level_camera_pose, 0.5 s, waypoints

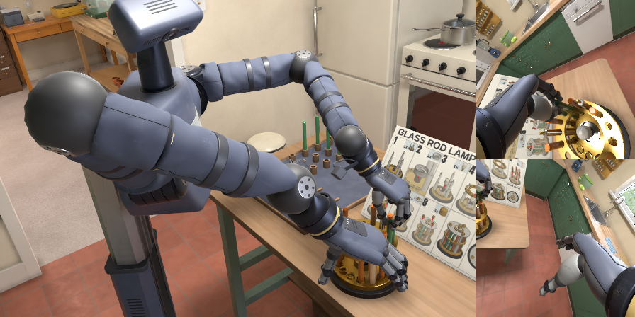R 142 552 541, 0 100 0, 100 0 -3, 96, tips 15 -12 123, 21 106 124, 4 106 125, -13 107 122, -28 104 102. L 293 696 851, 4 100 -1, -80 4 61, 5, tips 15 -35 124, 24 -56 126, 7 -54 126, -10 -43 56, -22 -42 51. Base. Camera 892, -5 49 87, 99 11 0
R535638385500600500600500497096t500500500i500500500m500500500r500500500l500500500 L573674463504600499420504561005t500500500i500500500m500500500r500500500l500500500 B500500500

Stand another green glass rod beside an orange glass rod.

L573676463504600499420504560000t501488496i498509497m500505498
